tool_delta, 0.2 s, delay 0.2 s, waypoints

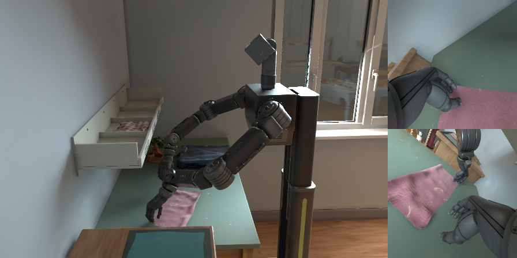R -150 793 1622, 1 100 0, -29 0 -96, 41, tips 12 13 105, 18 66 105, 3 66 105, -10 66 103, -24 68 92. L -195 849 1339, 0 100 0, 88 0 47, 19, tips 13 -24 104, 18 -56 105, 3 -55 105, -10 -57 103, -23 -59 92. Base. Camera 867, -1 31 95, 100 2 0

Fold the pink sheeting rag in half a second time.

R500500500500500500499t500500500i500500500m500500500r500500500l500500500 L501500507500500500503t500501501i500499501m500499500r500500500l500500500 B500500500
